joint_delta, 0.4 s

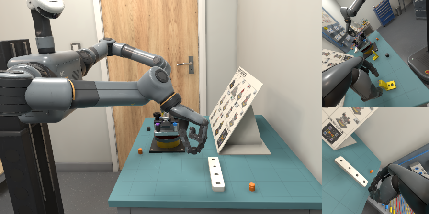R joints 59 86 -65 119 53 -63 57, 602 -307 130, 0 -18 -98, 100 -1 1, 3, tips 17 33 123, 25 59 125, 6 45 64, -14 43 56. L joints 53 99 -63 115 132 -55 -68, 465 301 69, 0 -1 -100, -14 99 -1, 17, tips 17 -23 124, 26 -70 125, 6 -44 75, -13 -40 67. Torso joints 627. Base. Camera 584 -1019 467, -10 95 -28, 99 8 -6

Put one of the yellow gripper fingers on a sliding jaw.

R500500500500500500500497t506520493i498480492m500500500r500500500 L479481490490486522483501t500500500i500500500m500500499r500500500 B500500500
